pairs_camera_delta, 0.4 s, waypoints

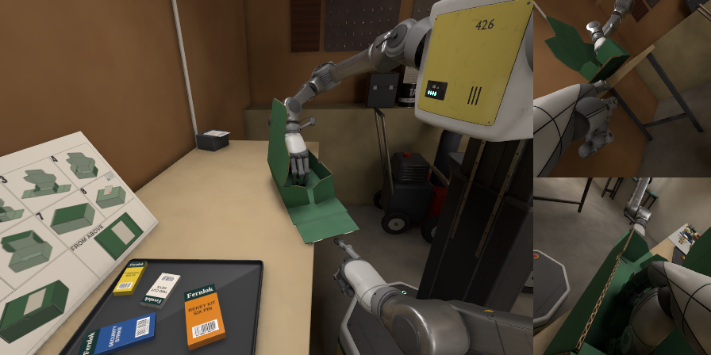R 115 -5 888, 5 90 42, 11 42 -90, 61, tips 12 12 134, 25 88 135, 6 89 135, -12 90 131. L 193 258 606, -12 59 80, 30 79 -54, 0, tips 30 -104 101, 29 -155 104, 6 -37 82, -11 -34 77. Camera 1263, -4 -90 -43

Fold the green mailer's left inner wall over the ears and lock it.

R: position x=-3 y=+5 z=+2 rotation rx=+0.2 ry=+0.1 rz=-0.1 grip=+1 thumb thumb_x=+0 thumb_y=+0 thumb_z=+0 index index_x=+0 index_y=+1 index_z=+0 middle middle_x=+0 middle_y=+0 middle_z=+0 ring ring_x=+0 ring_y=+0 ring_z=+0 | L: position x=-3 y=+1 z=+0 rotation rx=-0.1 ry=+0.9 rz=+0.1 thumb thumb_x=+0 thumb_y=+0 thumb_z=+0 index index_x=+0 index_y=+0 index_z=+0 middle middle_x=+0 middle_y=+0 middle_z=+0 ring ring_x=+0 ring_y=+0 ring_z=+1
